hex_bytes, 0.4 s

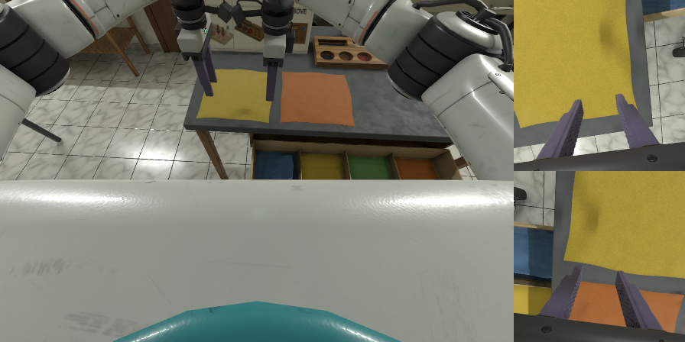R 43 388 454, 0 100 0, 8 0 100, 52. L -146 387 472, 0 100 0, -8 0 -100, 51. Base. Head 0 66. Camera 1262, 0 91 41, 100 0 0

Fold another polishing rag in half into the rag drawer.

8028067FC8008008009767FE7FD7FC8047FE8129909EC805862800800
